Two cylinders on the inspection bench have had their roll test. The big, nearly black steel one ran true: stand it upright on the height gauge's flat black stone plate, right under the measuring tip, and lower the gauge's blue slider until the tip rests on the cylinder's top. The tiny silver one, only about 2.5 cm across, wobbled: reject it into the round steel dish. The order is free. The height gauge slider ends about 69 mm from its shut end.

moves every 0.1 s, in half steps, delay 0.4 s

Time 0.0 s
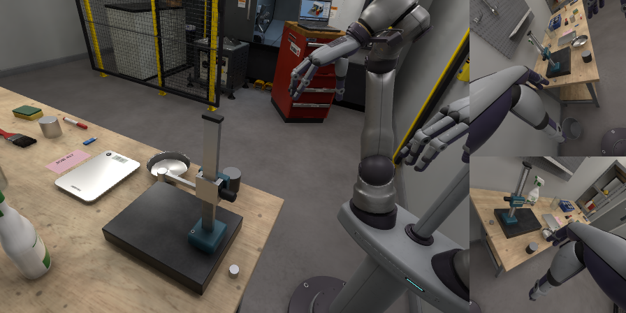C536 R564560409499600501400499493106t516488636i528615637m505616638r482616634 L606559345498600500600502507106t517512636i528385637m506384638r482384634

hold
Rm500498500
Rm500481500r501490502
Rm500458495r504459498
Rm500437476r506431479
Rm500442461r505433459
Rm500466468r503461465
Rr501484475
Rm500497495r500495488
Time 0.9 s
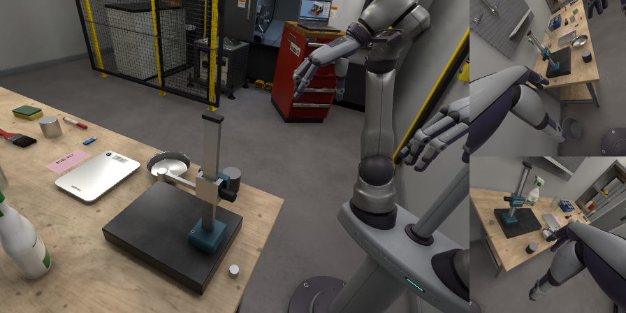C536 R564560409499600501400499493089t516488636i528615637m506571631r486572631 L606559345498600500600502507106t517512636i528385637m506384638r482384634

Ri500499500r500498493
R499504496500498500500t500501500r500499497
R497512491500494500500i500498501
R491526480502488499500t500504501i500496501
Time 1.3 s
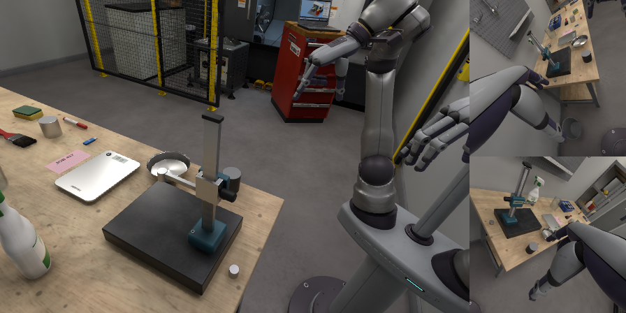C536 R564560409499600501400499493072t517488636i528615637m506537600r489531591 L606559345498600500600502507106t517512636i528385637m505384638r482384634

R486540467503480501500t500503501i500497501
R481552454503474503500t500506502i500497501m500500499
R475560447505472502500t500509502i500494502m500499497r500499497
R473564444505470502500t500504500i500497500m500500499r500500499
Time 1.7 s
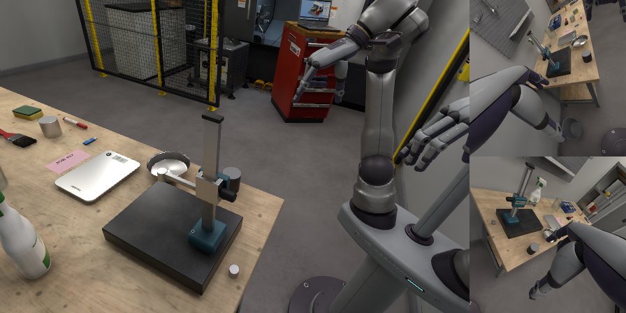C536 R563563407499600501401499488069t517489636i528612638m505536599r489531588 L606559345498600500600502507106t517512636i528385637m505384638r482384634

R473564442505470502500i500499499m500500501r500500501
R473562442506472504500t499500499
R470562441506474504500t500502500i500500499
R469562439504476505500t500504500i500496500
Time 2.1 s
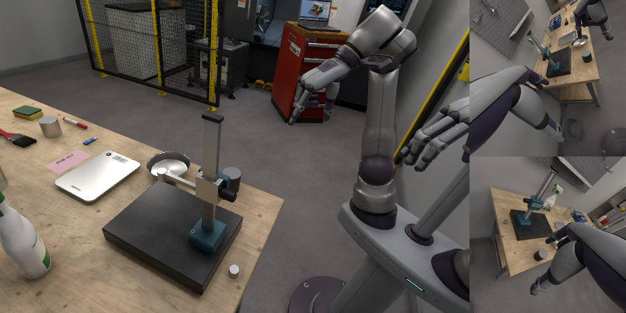C536 R557575396497600505405499468057t517498638i528607640m505536597r489530587 L606559345498600500600502507106t517512636i528385637m506384638r482384634

R469560439504478505500i499495500
R469556439506480506500t500503500
R466558436506482506500t500503500i500496500
R469556437506484506500t500503500i500496500
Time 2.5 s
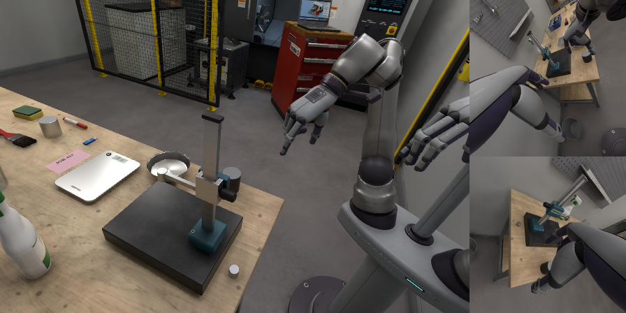C536 R550589383494599509413499450056t517499637i528606638m506536599r489530589 L606559345498600500600502507106t517512636i528385637m506384638r482384634

R466556436506486506500t500503500i500495500
R468552435506488506500t500503500i500496500
R466550436505488509500t500503500i500496500
R465552434505488509500t500503500i500496500
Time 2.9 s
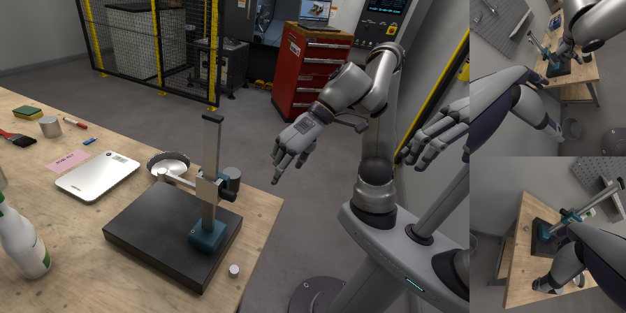C536 R543602370489598513421499438049t517503637i527600638m506536599r489530589 L606559345498600500600502507106t517512636i528385637m505384638r482384634

R464550436507490508500t500503500i500496500
R461548433508492510500t500503500i500496500
R461546433509492512500t500503500i500495500
R461544433509492512500t500503500i500495500
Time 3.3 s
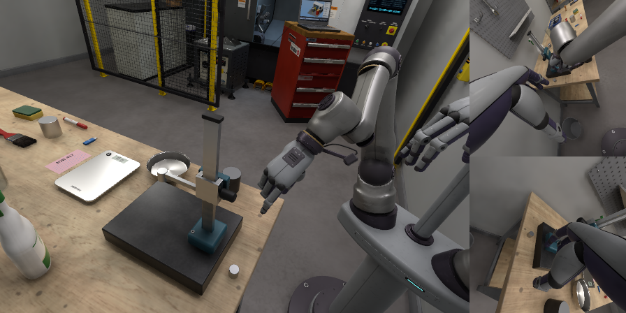C536 R535613356483597518427499431043t517506637i526595638m505536599r489530589 L606559345498600500600502507106t517512636i528385637m506384638r482384634

R460544431509494512500t500503500i500496500
R465538438507496512500t500503500i500497500
R470532447506496511500i500498500
R481520464503498508500t500503500
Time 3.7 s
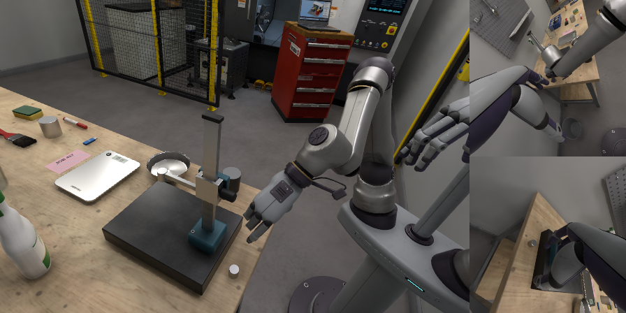C536 R525623342475594523432500427037t517510637i526589638m506536599r489530589 L606559345498600500600502507106t517512636i528385637m505384638r482384634

R487512477t500503500i500499500
R493504488501500504500t500504500
R496502495501500502500i500494499m500500499r500500498
Rt500509499i499489499m500498495r500499496
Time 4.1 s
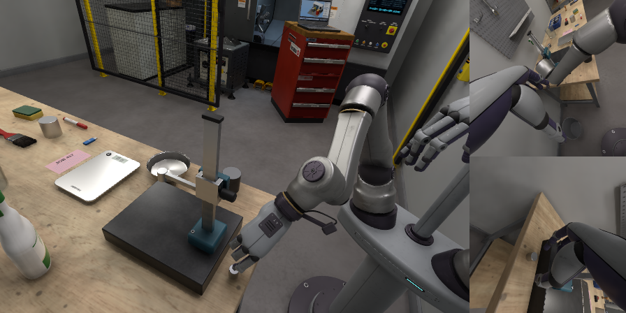C536 R519630331468591527434499425032t517513637i526586638m505536599r489530589 L606559345498600500600502507106t517512636i528385637m505384638r482384634

Rt500501500i500501500m500501500r500501500
Rm500501502
R500502500r500501502
R498506501t500499500i500501500m500500501
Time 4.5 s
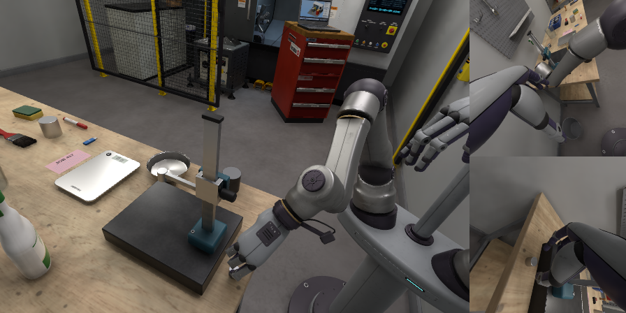C536 R517631329467590528434499425023t517518637i525580638m506536597r489530587 L606559345498600500600502507106t517512636i528385637m506384638r482384634

R496516501499498503500
R494526502497498503500t500501500
R492532503494498502500i500499500
R491536503495498504500t500501500
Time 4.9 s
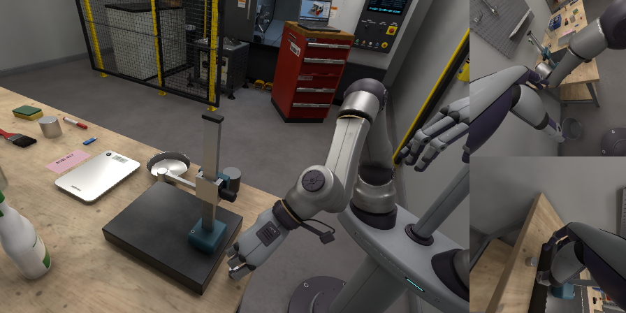C536 R517632329467590528434499425027t517517637i526585638m505537599r489531588 L606559345498600500600502507106t517512636i528385637m506384638r482384634

R491536503497498503500t500503500i500497500
R492530503496498501500t500501500i500499500
R497522503496498501500
R498514501
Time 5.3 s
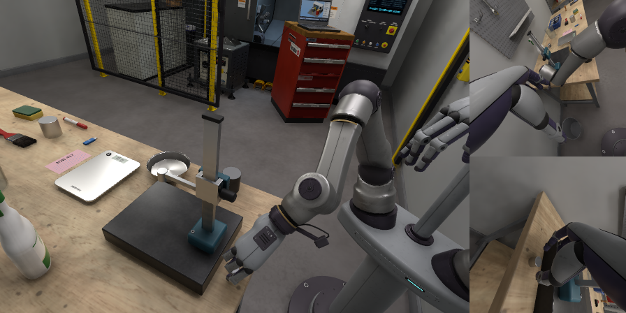C536 R516638330464590525435495424026t517518637i525584638m505536599r489531588 L606559345498600500600502507106t517512636i528385637m505384638r482384634

hold
R500502500
Rt500504500i500497500
Rt500505500i500495500
